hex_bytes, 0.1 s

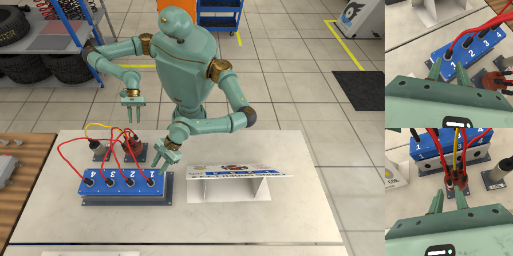R -289 753 522, -1 69 -72, -100 -1 0, 27. L -142 732 263, -50 71 -50, -71 1 71, 34. Base. Camera 957, 0 84 54, 100 -1 0

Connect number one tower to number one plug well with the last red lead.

85D8086F08008008006388497DC703800800800530800800800
